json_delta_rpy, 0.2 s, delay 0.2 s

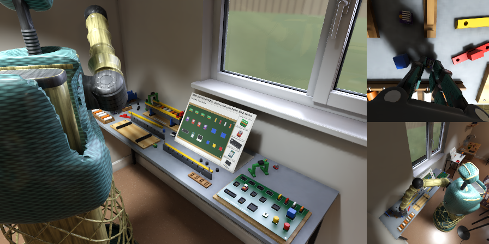R 786 -123 760, 0 0 -100, -95 -31 0, 19. Base. Camera -879 -362 1515, 87 -14 -47, -16 -99 -1

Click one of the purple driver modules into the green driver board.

{"arm": {"position": {"x": -0.4, "y": -0.3, "z": 5.4}, "grip": 0.00}}
